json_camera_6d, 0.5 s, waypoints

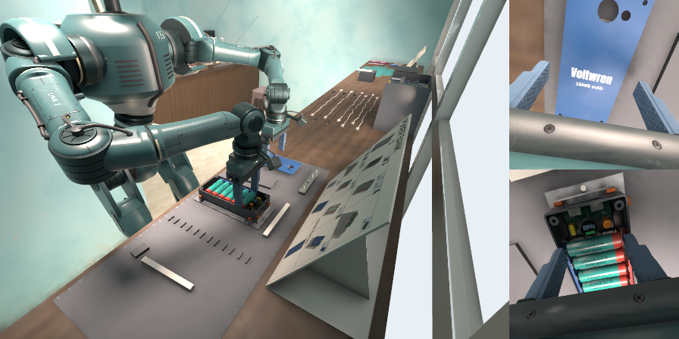R -20 64 645, -2 84 55, -52 46 -72, 67. L 68 -58 861, -1 84 55, -55 45 -70, 100. Base. Camera 462, 2 -84 -54
{"right": {"position": [-0.020, 0.064, 0.645], "rotation": [0.851, 0.302, -0.430, -0.525, 0.457, -0.718], "gripper": 0.067}, "left": {"position": [0.068, -0.058, 0.861], "rotation": [0.832, 0.313, -0.458, -0.554, 0.449, -0.701], "gripper": 0.100}, "base": [0.000, 0.000, 0.000]}

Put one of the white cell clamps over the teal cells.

{"right": {"position": [-0.022, 0.056, 0.637], "rotation": [0.851, 0.295, -0.434, -0.525, 0.456, -0.719], "gripper": 0.069}, "left": {"position": [0.068, -0.058, 0.861], "rotation": [0.832, 0.313, -0.458, -0.554, 0.449, -0.701], "gripper": 0.100}, "base": [0.000, 0.000, 0.000]}
